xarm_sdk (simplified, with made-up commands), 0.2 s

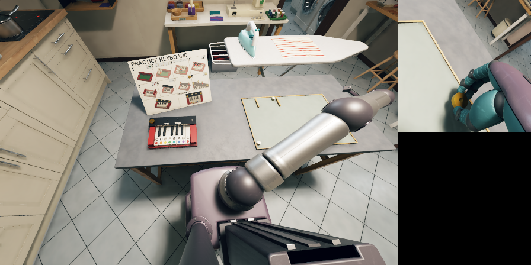R 403 -684 67, 0 1 -100, 50 -87 0, 19, tips 15 31 124, 24 66 125, 6 63 124, -9 40 58, -21 39 52. Base. Head -4 60. Camera 8 145 667, 50 -4 -87, -8 -100 0
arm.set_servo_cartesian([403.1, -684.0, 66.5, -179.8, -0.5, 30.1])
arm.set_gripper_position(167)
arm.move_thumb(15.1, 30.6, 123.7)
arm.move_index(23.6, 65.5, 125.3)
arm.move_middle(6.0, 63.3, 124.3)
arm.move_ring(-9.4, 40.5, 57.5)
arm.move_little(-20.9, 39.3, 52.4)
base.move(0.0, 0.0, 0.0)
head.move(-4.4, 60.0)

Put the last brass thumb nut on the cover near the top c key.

arm.set_servo_cartesian([403.0, -684.0, 74.8, -179.7, -0.4, 30.1])
arm.set_gripper_position(31)
arm.move_thumb(16.9, 43.1, 119.7)
arm.move_index(22.4, 57.0, 123.1)
arm.move_middle(5.9, 58.8, 122.3)
arm.move_ring(-9.9, 41.4, 56.4)
arm.move_little(-20.9, 40.2, 52.0)
